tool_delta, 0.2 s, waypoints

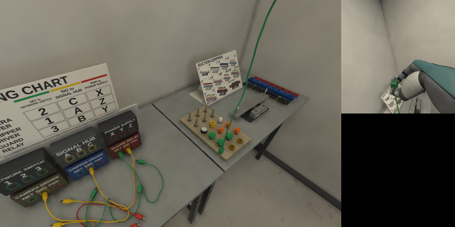R 210 3 366, -44 47 76, 76 -26 60, 3, tips 16 34 124, 17 59 125, 7 45 62. Base. Head 60 41. Camera 708, 0 66 75, 100 0 0

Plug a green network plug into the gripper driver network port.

R500500500500500500497t502517494i502485494m500500500 B441500498 E500500
